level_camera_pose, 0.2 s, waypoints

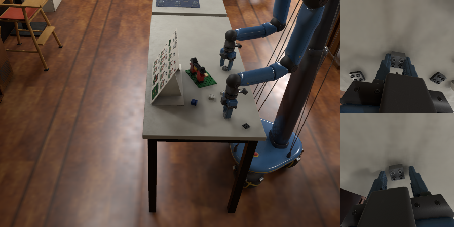R 408 1178 1761, 0 100 0, -66 0 75, 52. L 358 1183 1306, 0 100 0, -22 0 98, 30. Base. Camera 1203, 2 67 74, 100 -4 0
R602794690500600500434500575052 L589796576500600500478500598030 B500500500

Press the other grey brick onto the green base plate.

R602795690 L589796576500600500478500598000
